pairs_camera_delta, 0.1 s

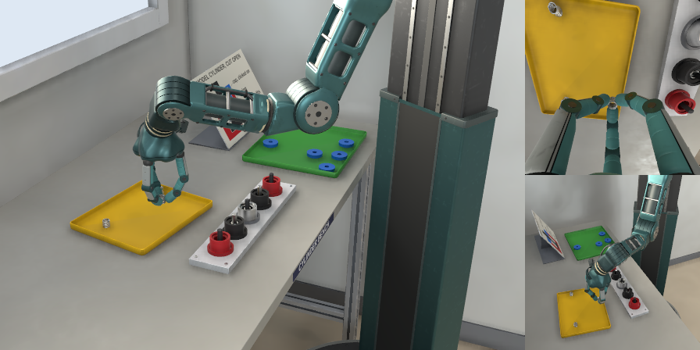R -204 42 1421, -1 90 44, 58 37 -73, 10, tips 0 -13 152, 12 7 152, -11 6 152. Base. Camera 1576, 1 -90 -45

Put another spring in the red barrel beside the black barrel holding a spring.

position x=+42 y=+7 z=-30 rotation rx=-0.1 ry=+0.2 rz=-0.4 grip=-10 thumb thumb_x=+0 thumb_y=+8 thumb_z=-4 index index_x=-10 index_y=-5 index_z=-5 middle middle_x=+10 middle_y=-6 middle_z=-5 | base forward=+0 left=+0 turn_left=+0.0
